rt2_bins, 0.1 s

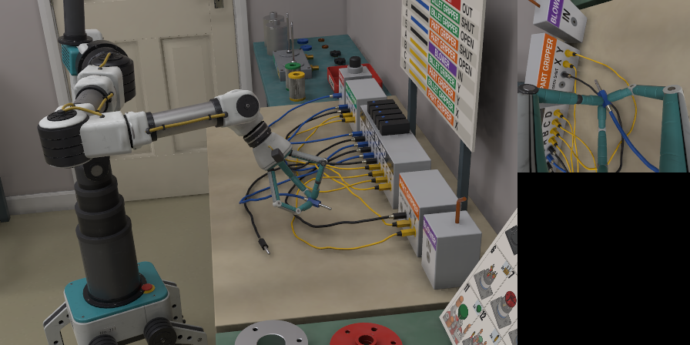R 384 -664 83, 48 -38 -79, -62 49 -61, 9, tips 0 -7 163, 12 7 168, -11 3 168. Base. Camera -253 -1905 877, 33 83 -45, 91 -40 -6

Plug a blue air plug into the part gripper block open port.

0 136 128 128 128 128 141 255 128 128 128 128 128 128 128 128 128 128 128 128
